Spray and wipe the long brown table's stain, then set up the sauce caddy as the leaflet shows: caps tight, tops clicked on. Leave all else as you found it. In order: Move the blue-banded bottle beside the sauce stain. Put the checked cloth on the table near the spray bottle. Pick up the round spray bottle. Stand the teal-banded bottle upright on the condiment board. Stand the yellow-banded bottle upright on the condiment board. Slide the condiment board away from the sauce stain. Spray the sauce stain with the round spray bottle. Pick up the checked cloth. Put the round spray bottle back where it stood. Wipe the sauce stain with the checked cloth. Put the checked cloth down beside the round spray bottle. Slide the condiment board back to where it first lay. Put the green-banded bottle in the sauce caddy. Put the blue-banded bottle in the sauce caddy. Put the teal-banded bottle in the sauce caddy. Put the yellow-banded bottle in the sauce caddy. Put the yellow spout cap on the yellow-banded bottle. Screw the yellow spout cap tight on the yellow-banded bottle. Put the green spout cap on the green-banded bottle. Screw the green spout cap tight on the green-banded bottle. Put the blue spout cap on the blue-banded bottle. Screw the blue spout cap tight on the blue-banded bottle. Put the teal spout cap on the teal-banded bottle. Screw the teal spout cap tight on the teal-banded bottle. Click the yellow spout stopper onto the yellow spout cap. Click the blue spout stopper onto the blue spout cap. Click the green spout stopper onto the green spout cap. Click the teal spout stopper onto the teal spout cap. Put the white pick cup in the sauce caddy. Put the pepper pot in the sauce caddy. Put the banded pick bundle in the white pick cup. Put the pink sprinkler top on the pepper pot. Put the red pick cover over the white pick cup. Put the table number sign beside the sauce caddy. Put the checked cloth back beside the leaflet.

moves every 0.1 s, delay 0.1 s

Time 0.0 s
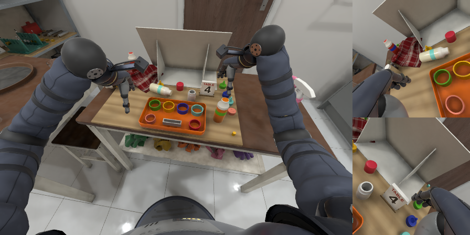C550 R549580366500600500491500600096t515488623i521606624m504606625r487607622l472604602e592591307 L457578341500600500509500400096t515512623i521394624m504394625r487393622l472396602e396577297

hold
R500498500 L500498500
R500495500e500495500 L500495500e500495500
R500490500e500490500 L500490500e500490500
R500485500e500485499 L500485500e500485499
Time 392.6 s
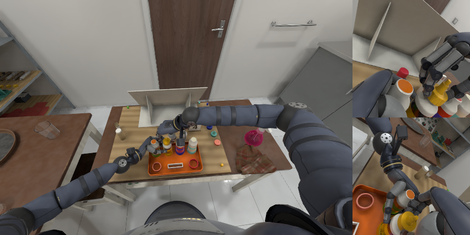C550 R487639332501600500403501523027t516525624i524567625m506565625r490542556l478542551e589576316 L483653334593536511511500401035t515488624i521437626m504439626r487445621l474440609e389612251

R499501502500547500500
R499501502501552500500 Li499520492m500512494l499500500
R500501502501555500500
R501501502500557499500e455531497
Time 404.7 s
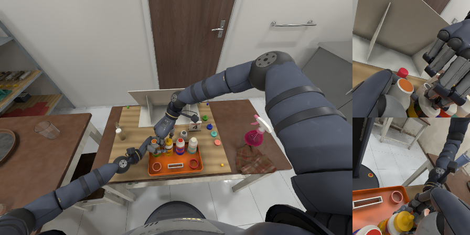C550 R487640332500600500432500427030t515519625i523568625m506560625r490540565l479539559e558544327 L484653334593535511511500401030t515486624i522442624m504442624r488448621l472441609e390612250

Rm500495500 Lt500494500i499502500m500501500
Rt500505500i500499500m500499500
Rt501514498i500495499m500497498r500500499l500500499 Lr500499500
R501501500t501517497i500493499m500495497r500500497l501500497 Ll501501500
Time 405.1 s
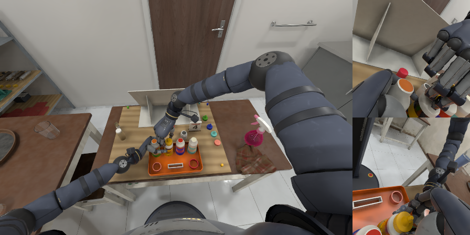C550 R487640332499600500432500427027t515520625i523568625m506556626r490540565l479539559e558544327 L484653334593535511511500401031t515488625i521440625m504442624r488447622l472441609e390612250

hold
R501501499t501517496i499492498m499492496r500500497l501501497
Rt502520495i499490497m499490496r500500497l500500498
Rt503522494i498489497m499490496l500500498
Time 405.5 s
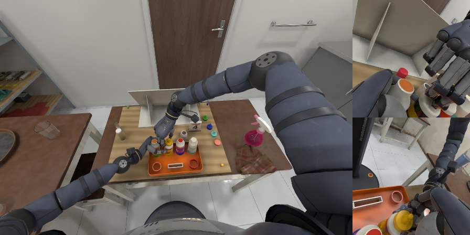C550 R487640332499600500432500427021t514524624i524566625m506554624r491540562l479540556e558544327 L484653334593535510511500401031t515488625i521441625m504442624r488446622l472442609e390613250

Rt503524493i498488496m499491495r499500497l500500498
Rt503526492i498486496l500501498
R501500500500509499500t504526491i498484495m500496498r500501497l500501498e509502500
R500501500500530499500t504527491i498481494r500501498l500501498
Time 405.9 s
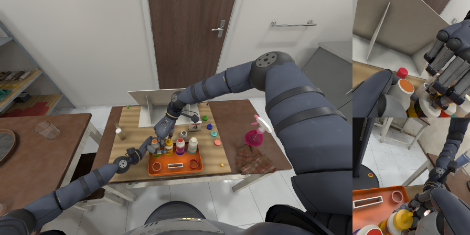C550 R488640332500600500431500428015t514527624i524566625m505548621r490540559l479540553e558544327 L484653333593535510511500401032t514488625i521441625m504442624r488446622l472441609e390613250

R500501499500548500500t505527491i497480494m500496500r500501498
R500500499500556501500
R500500499500553501500t510526491i496480493m500496499r500501499l500501499 Lt502491499
R500500499500540501500t509526491i497484495m499493496 Lt503491499
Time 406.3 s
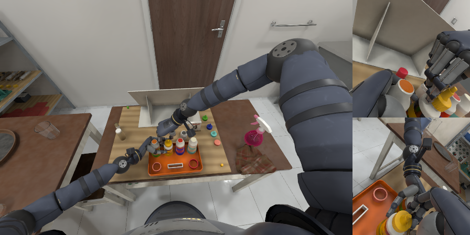C550 R487640332500600500401500487003t510535622i523559624m506545622r490541557l478541551e564536325 L484653333593536510510500401033t513490625i521442625m504443624r488446622l472441609e390613249

R500500499500530500500i499490497m499490495r500502499e486484497 Lt504487499i500499500
R501500498499526500500t506520492 Lt504486499i499500500m500501500r500501500
R503501497500525499500t506520492i499494498m497487494 Lt504484499i500501500
R501501497500534500500e495502501 Lt504483499m500502500l500501500
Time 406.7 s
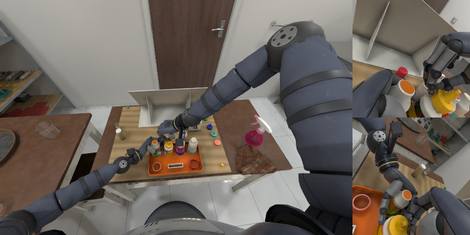C550 R487640333499600500405499532000t511540621i522550622m506548624r490543556l478542551e560529324 L484653333593536510510500401034t514491624i520442625m504443624r488446622l473441609e390613249

R500501497500547500500t506519492i499494498m498485493e504520505 Lt504482498
R501501496499554500500t506519492m498485492e512542508 Lt504481498i500501499
R503502495499556500500t503494503i502509504m500502500r500499502l501499502e510560508 Le500500504
R503502494499557499500t503498503i502504503r500497511l501497509e493558506 Lt505480499m500502499e502501502
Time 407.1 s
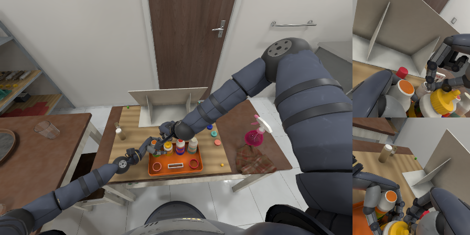C550 R488639334499600501447499585000t512543621i522549622m507549626r490543556l478542551e561536325 L484653333593536510510500401033t514491624i521443624m504443625r488447622l473441610e390612250

R500500499500481500500i501502503r500497510e495478497 L501500500500500500500
Rt503497503i500497500 Lt506480499
Rt502498501i499498499m499494497 L501500501t505481498i500502499m501504498
Rt503510496i498493497m499490495r500501498l500500499 Lt504484498l499502499
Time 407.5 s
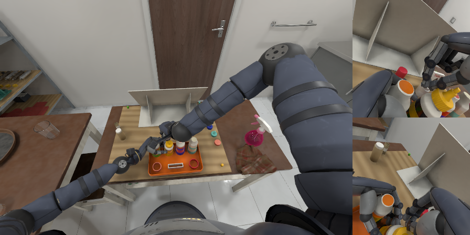C550 R488639335499600501443498582000t514545623i524552625m507554627r490540566l479539559e561539326 L484653333593536509510501400031t516488625i521442624m504441625r488447622l473440610e390612249

Rt504519491i497489495m498485492r500500497l500500497 Lt502489499i500501500
R500496499t504521489i497487494m498484490r500500497l501500497e503500500 Lt501493500i500499501m500503499
R499487501m497484491r500500497l501501497e508497499 Ll500501500e500499501
R499478502500499499500t503514493i498491496m498487493r500500497e511494497 Lt501492500i500501500m500503499r500499500
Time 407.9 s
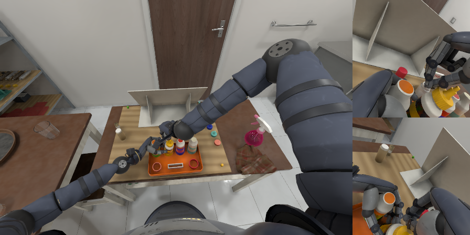C550 R487638334499600501442499581000t514548622i523551625m506552626r490540563l479539557e562537325 L484653333593536509510501400030t517486625i521441625m504441625r488447622l472441609e390613249

R499472502499498499500t504518491i498489495m499486492r500500497l500500498e515490496 Lt500488499i499509499m500510498r500501500l501501500e498498502
R499474501499492499500t504516493i498491496m498487493e515486495 Lt500494499i500505499m500506498
R500485498500482499500t503505498i499498499m501496496r500500502l501500501e518492496 Lt499500500i500500499m500500499r500501500l500500499
R501494496500474500500t501489502i500505500m503509501r500500504l500499503e517495496 Lt500502500i500497499m500497499r500498500l500498500e500500500
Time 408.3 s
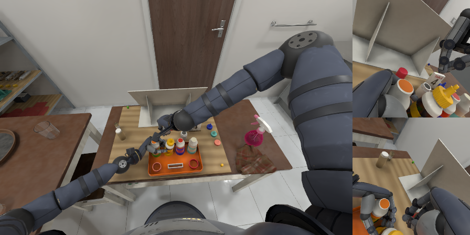C550 R487628335500600500435500576000t515550621i524551625m503546623r491540560l479539554e568533324 L484653333593536510510500401028t517485625i521442626m504443626r488447622l472441609e389612250

R502498496499471500500t500474504i500514501m503522503l500498503e514495496 Lt500503500i500495500m500496500r500496500l500497500
R502499497500470500500t499483503i500507500m502512502l500500502 L501501500t501505499i500495500m500495500r500495500l500496500e497497506
R501500496500470500500t499482502i499512500m501514501r500500502l500500502 L503501499t500506499i500489500m500489500r500489500l500492500e495492512
R500500497500475500500t500495500i500505500m500504500 L503500499t499512499i500481500m500485500r500477500l497478501e494491514
